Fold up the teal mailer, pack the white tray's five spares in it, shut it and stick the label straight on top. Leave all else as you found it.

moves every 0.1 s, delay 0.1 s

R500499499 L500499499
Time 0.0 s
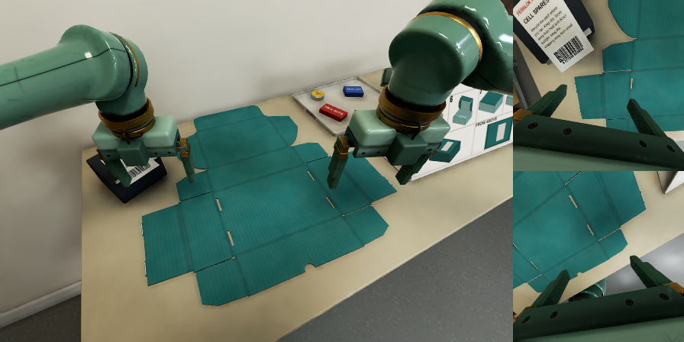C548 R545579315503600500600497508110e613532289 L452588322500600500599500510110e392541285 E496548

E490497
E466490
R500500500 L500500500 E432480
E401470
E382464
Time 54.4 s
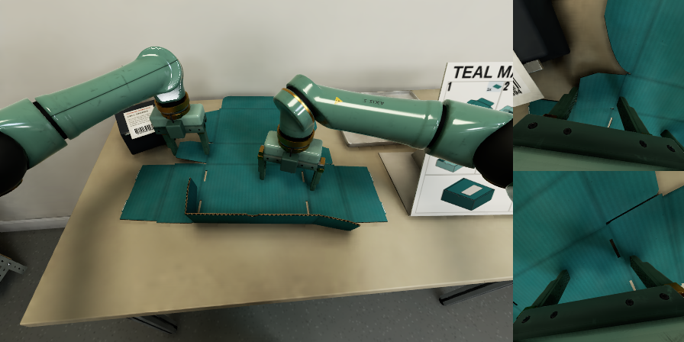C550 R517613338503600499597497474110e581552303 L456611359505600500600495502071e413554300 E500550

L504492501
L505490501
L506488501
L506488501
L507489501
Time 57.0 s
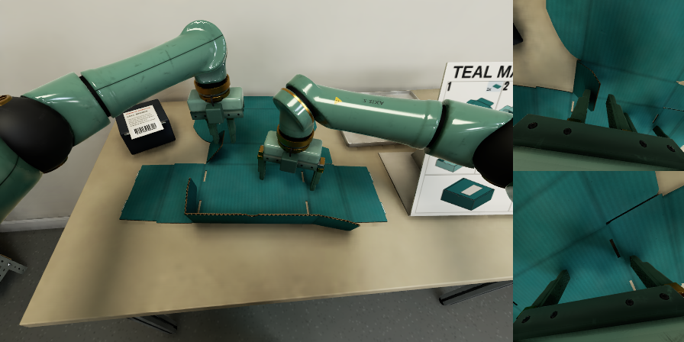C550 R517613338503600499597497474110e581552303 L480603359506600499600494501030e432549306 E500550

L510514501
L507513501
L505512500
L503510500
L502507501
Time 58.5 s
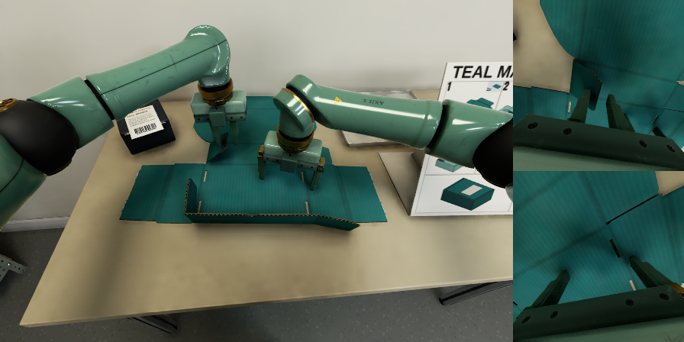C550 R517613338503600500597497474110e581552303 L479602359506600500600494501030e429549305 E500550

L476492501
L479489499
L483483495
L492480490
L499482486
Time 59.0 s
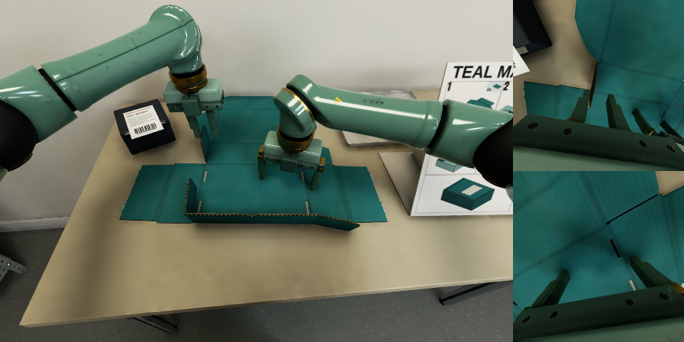C550 R517613338503600499597497474110e581552303 L467593358507600500600493501030e417544303 E500550

L501489490
hold
L501501500
hold
hold
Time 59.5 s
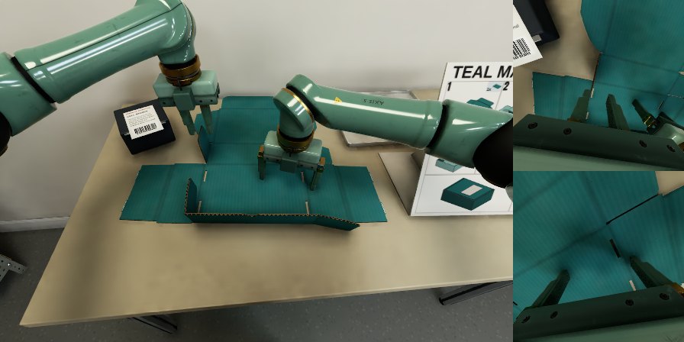C550 R517613338503600499597497474110e581552303 L467589354506600500600494501030e415542303 E500550

hold
R501504500500500500460 L504500497500499501530
R503498500 L508500491
R507489503500499500500 L512499483500499502500
R509480507500497500500 L514498476500500503500
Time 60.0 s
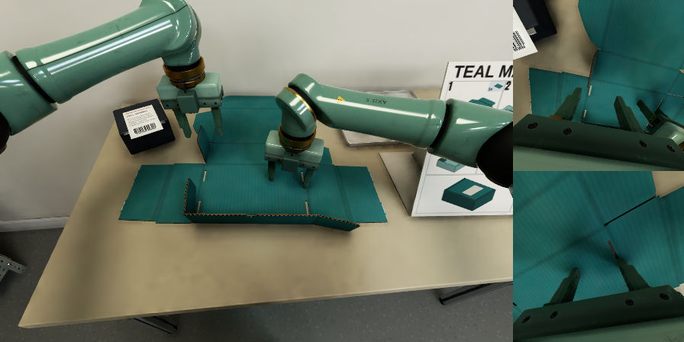C550 R518613337503600499597497474070e582551302 L469589351505600500600495502060e415542302 E500550

R514482512500495501500 L515499473
R519491517500494502500 L514502473499500502500
R521497519500493502500 L513507474499500502500
R522499519500493502500 L512513475500500502500
R521499519501493501500 L508520479
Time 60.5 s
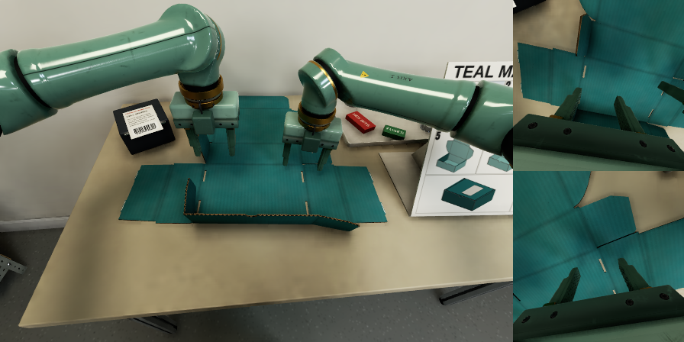C550 R527607346500600499599500485070e586546301 L477591337500600500600500502060e415540302 E500550

R520500519501493501500 L505526485
R521501519501493502500 L502529491
R521503518500493502500 L502530494
R515508515500495501500 L501527497
R508513510501497501500 L500524499
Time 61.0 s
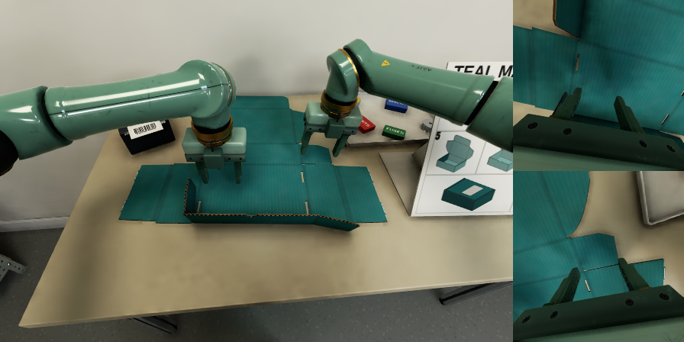C550 R539608357497600499600503499070e588546301 L479607331500600500600500503060e415549301 E500550

R504514505501498500500 L499520500
R502511502 L499514499
R500506500 L500506499
hold
hold
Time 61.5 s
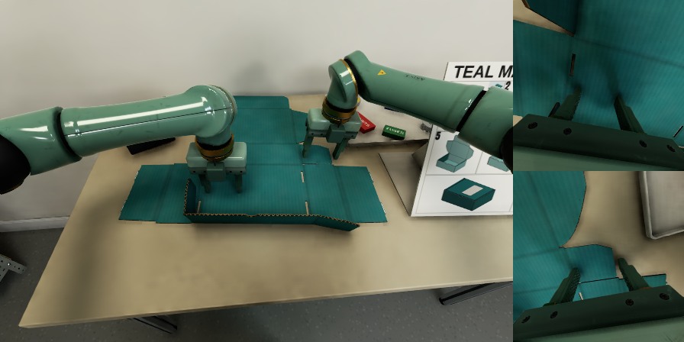C550 R540613358497600500600503500070e587548301 L479613331500600500600500503060e415553301 E500550

hold
hold
hold
L500499498
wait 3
L500502500
L500506500
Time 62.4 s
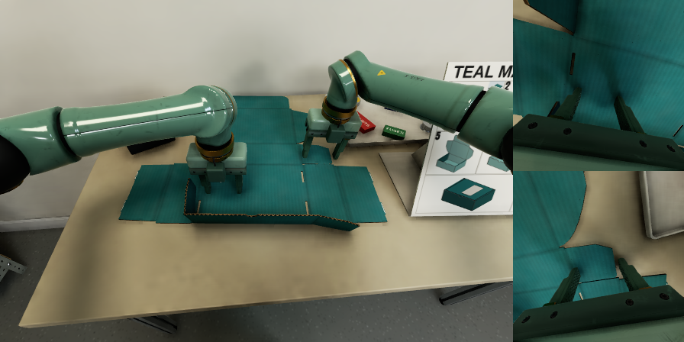C550 R540613358497600500600503500070e587548301 L479613331500600500600500503060e415553301 E500550

L500509499
L500512499
L499514499
hold
hold
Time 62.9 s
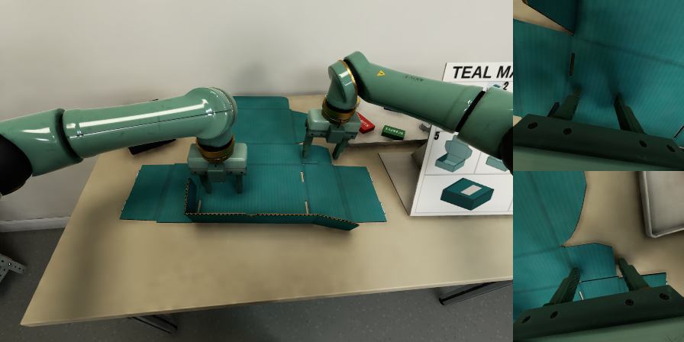C550 R540613359497600500600503500070e587549302 L479614332500600501600500503060e415554301 E500550

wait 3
R500501502 L500513499
L500512499
R500502501
R500502501
R500503501
R500501501
hold
hold
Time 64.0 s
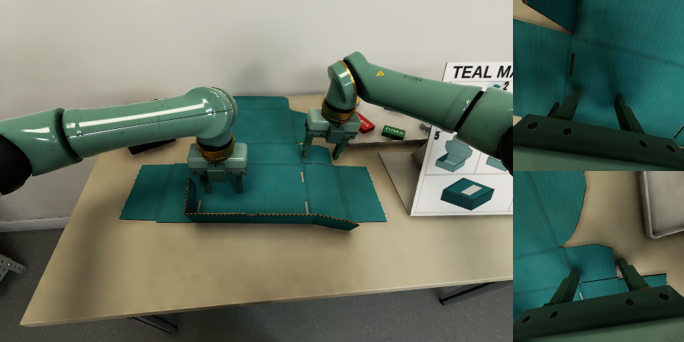C550 R540613359497600500600503500070e587549302 L479614331500600500600500503060e415554301 E500550

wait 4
R498501501
R496501501
R495501501
R496501501
hold
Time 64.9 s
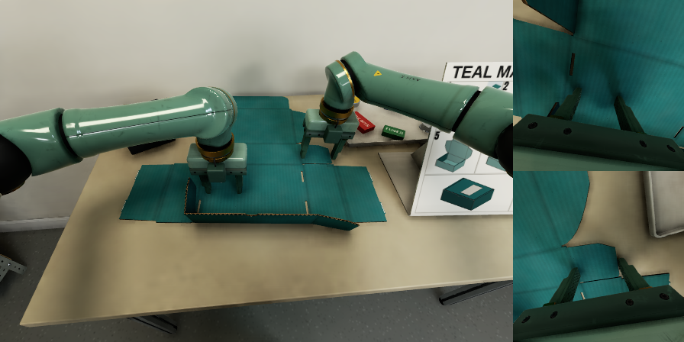C550 R539613359497600500600503500070e586549302 L479614331500600500600500503060e415554301 E500550

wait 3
R498501501
hold
hold
R498501501
hold
R498501501499500501500
hold
hold
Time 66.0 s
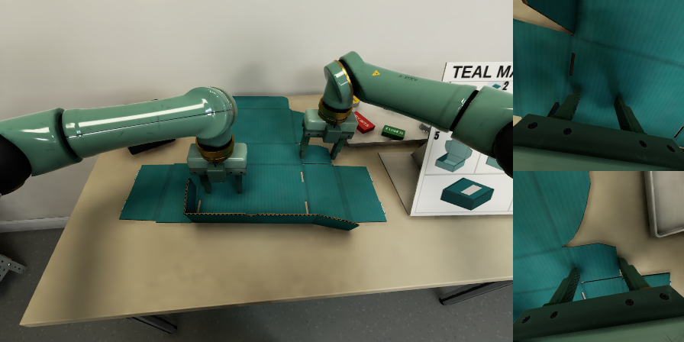C550 R538613359497600500600503500071e585549302 L479614331500600500600500503060e415554301 E500550

hold
R497500501
hold
R497498501500500501500
R497497501
R497496501
R496494501
R496492500
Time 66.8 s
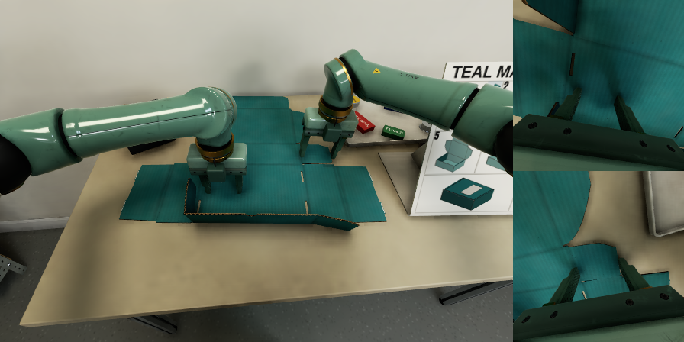C550 R538612359497600500600503500071e585548302 L479614331500600500600500503060e415554301 E500550

R495491500
R494491500
R493490501
R493489501
R492490500
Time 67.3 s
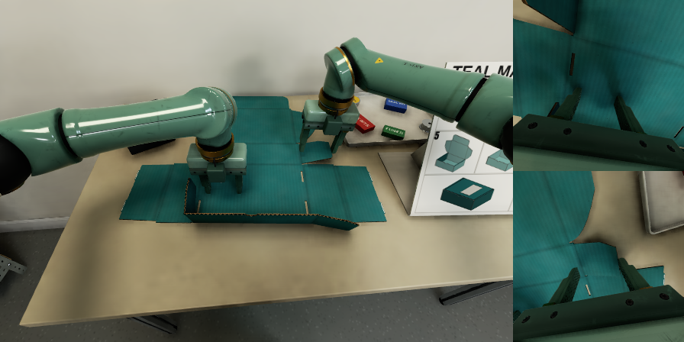C550 R537606359498600500600502500071e585544303 L479614331500600500600500503060e415554301 E500550

R492491500
R493492500
R494494500
R496496501
hold
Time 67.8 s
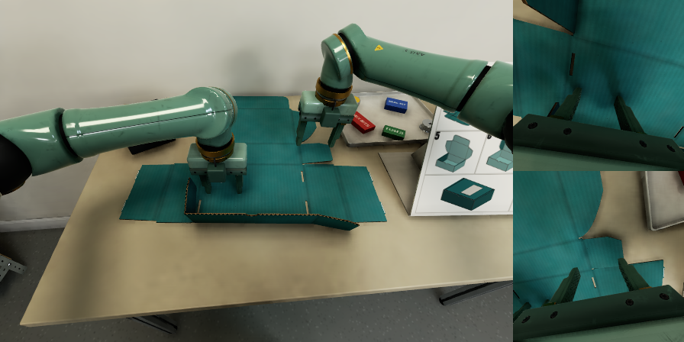C550 R534602359497600500600503500070e584542303 L479614331500600500600500503060e415554301 E500550

hold
hold
R506500502
R511500503
R512506503
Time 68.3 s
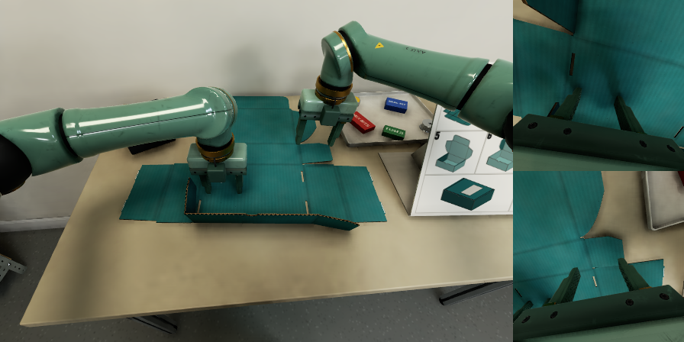C550 R535601359497600500600503500070e584542303 L479614331500600500600500503060e415554301 E500550

R510514502
R509520501
R507521501
R502518500
R499514500
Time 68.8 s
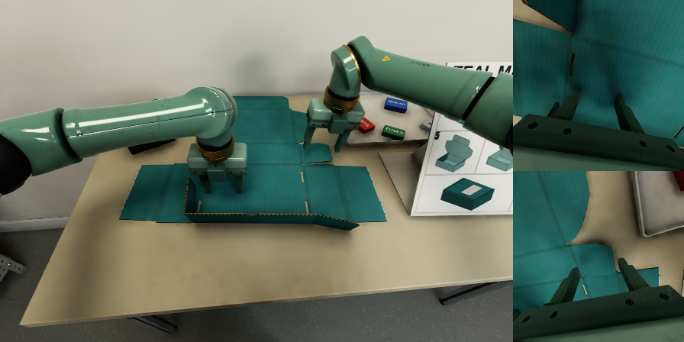C550 R540608360496600500600504500070e587545302 L479614331500600500600500503060e415554301 E500550

R498508501
hold
hold
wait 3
R500502502
hold
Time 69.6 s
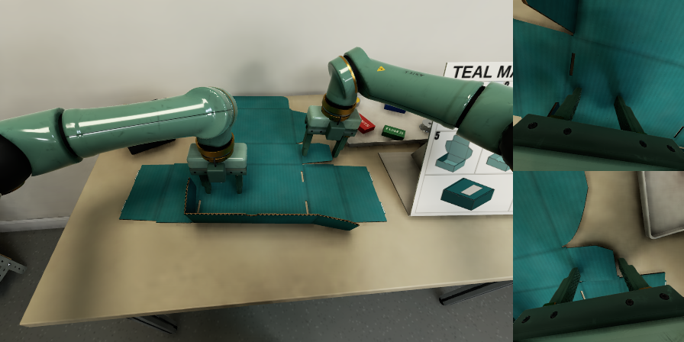C550 R540612359496600500600504500070e586547302 L479614331500600500600500503060e415554301 E500550

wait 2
R499501501
R497501501
R495501501
R494501501
R495500501
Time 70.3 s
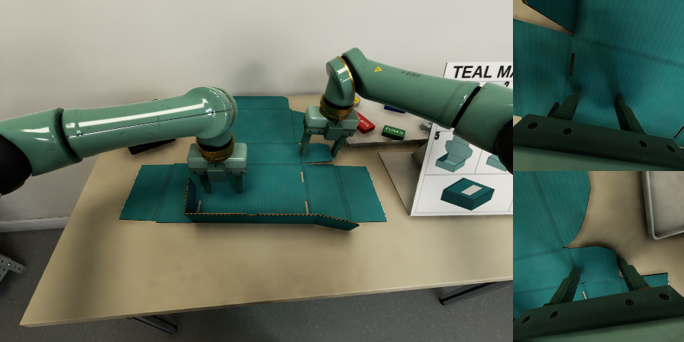C550 R539612360496600500600504500070e585547302 L479614331500600500600500503060e415554301 E500550

hold
L500512499
R497499500
R497497500
R496494500
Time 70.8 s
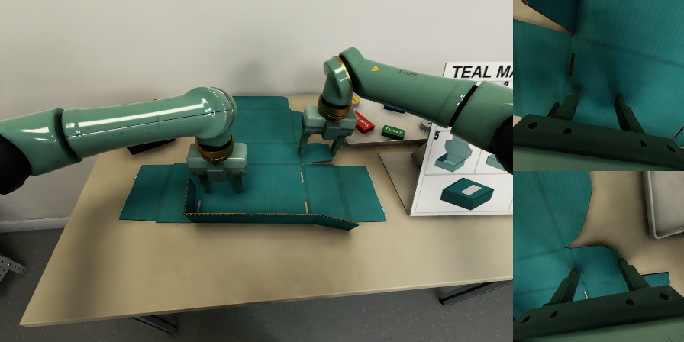C550 R538611360497600500600503500071e584547303 L479614331500600500600500503060e415554301 E500550

R496492500
R495489501
R494488501
R493487501
R493488501
